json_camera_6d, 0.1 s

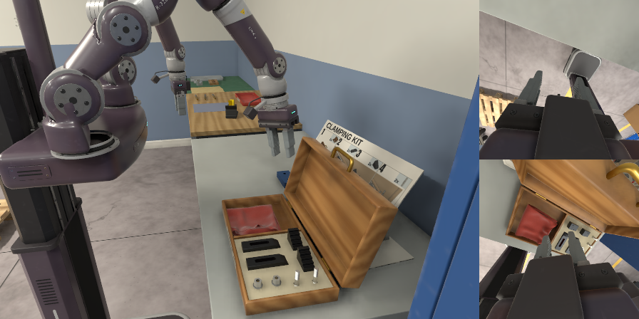R 116 -22 823, 19 92 35, 75 10 -65, 36. L -240 -202 1250, 2 91 41, 33 38 -86, 65. Base. Camera 572, -1 -91 -40
{"right": {"position": [0.116, -0.022, 0.823], "rotation": [0.634, -0.385, 0.671, 0.750, 0.096, -0.654], "gripper": 0.036}, "left": {"position": [-0.240, -0.202, 1.250], "rotation": [0.944, -0.152, 0.293, 0.330, 0.381, -0.864], "gripper": 0.065}, "base": [0.000, 0.000, 0.000]}

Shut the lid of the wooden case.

{"right": {"position": [0.142, -0.040, 0.801], "rotation": [0.417, -0.435, 0.798, 0.872, -0.057, -0.486], "gripper": 0.036}, "left": {"position": [-0.240, -0.202, 1.250], "rotation": [0.944, -0.152, 0.294, 0.330, 0.381, -0.864], "gripper": 0.065}, "base": [0.000, 0.000, 0.000]}
